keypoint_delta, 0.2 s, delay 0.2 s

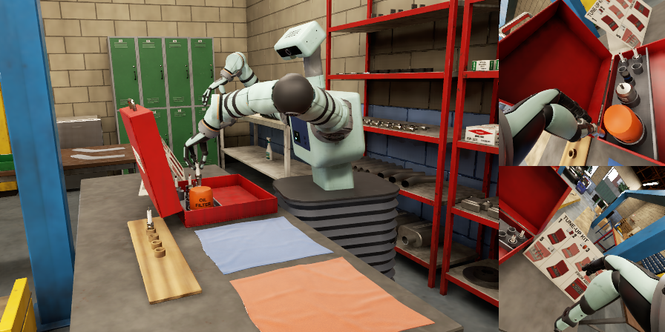R -149 113 1755, 0 100 0, -98 0 -18, 81, tips 13 -10 103, 18 89 104, 3 90 105. L -164 260 1166, 2 100 6, 95 0 -31, 2, tips 13 -30 104, 18 -43 105, 3 -46 105. Base. Camera 448, -1 22 97, 100 3 0

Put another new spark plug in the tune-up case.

R499500501 L471498585494500501502500498t502488496i499506498m500505497 B500500500
